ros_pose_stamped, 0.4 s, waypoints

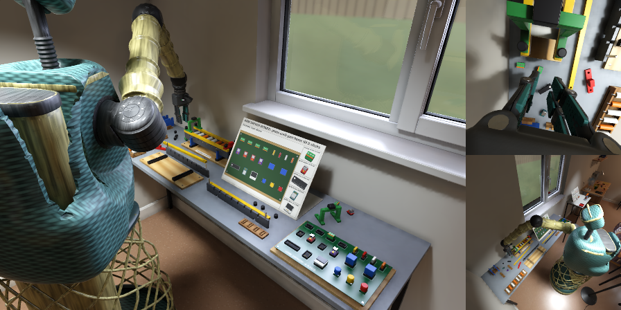R 873 -52 866, -1 0 -100, -72 69 1, 26. Base. Camera -705 -638 1515, 87 16 -47, 18 -98 -1
pose: {position: {x: 0.8735, y: -0.0517, z: 0.8656}, orientation: {x: 0.394, y: -0.919, z: -0.002, w: 0.005}}
gripper: {position: 0.0262}
base: {forward: 0.0000, left: 0.0000, turn_left: 0.000}

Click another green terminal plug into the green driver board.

pose: {position: {x: 0.8909, y: -0.0517, z: 0.7853}, orientation: {x: 0.371, y: -0.929, z: 0.000, w: -0.001}}
base: {forward: 0.0001, left: 0.0000, turn_left: 0.000}
